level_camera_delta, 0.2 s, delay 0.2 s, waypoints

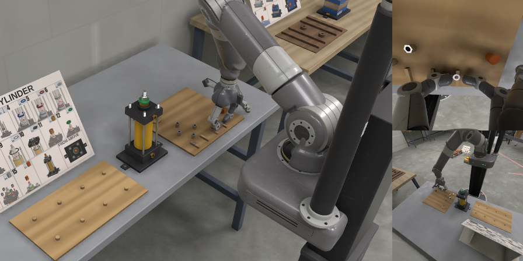R 201 1091 1451, 1 100 1, 62 -1 78, 19, tips 0 -23 158, 30 124 157, 0 20 160, -30 124 157. Base. Camera 1101, 6 62 79, 100 -10 0

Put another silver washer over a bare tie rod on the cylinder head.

R500500500500500500485t500507500m500492500r500499501 B500500500
